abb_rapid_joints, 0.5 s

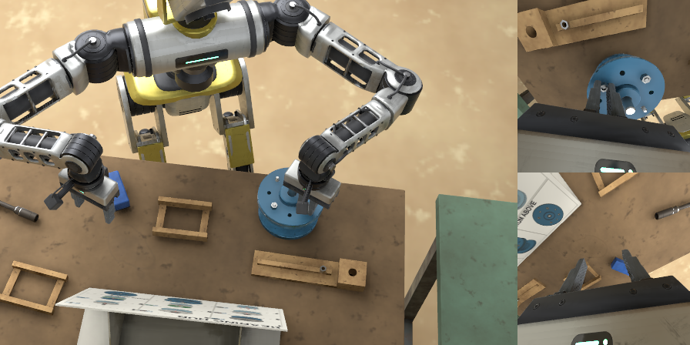R joints 87 68 -65 118 -80 110 -83, 362 -294 962, 0 0 -100, -72 -70 0, 65. L joints 86 40 -77 103 89 -101 16, 437 154 899, 0 0 -100, -74 -68 0, 12. Torso joints 314. Base. Camera 1249 -288 2466, -50 20 -84, 28 96 6
T_ROB_R: MoveAbsJ [86.6,67.9,-64.7,117.8,-80.3,110.3,-83.0], vmax, fine, tool0;
T_ROB_R: g_MoveTo 64.8;
T_ROB_L: MoveAbsJ [85.9,39.7,-77.1,103.3,89.2,-100.8,15.8], vmax, fine, tool0;
T_ROB_L: g_MoveTo 12.1;
Set_torso [313.5];
Set_base [0.0,0.0,0.0];

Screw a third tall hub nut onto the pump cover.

T_ROB_L: MoveAbsJ [84.8,39.6,-76.1,103.1,88.7,-101.0,-38.6], vmax, fine, tool0;
T_ROB_L: g_MoveTo 0.3;
Set_base [-0.2,0.0,0.0];
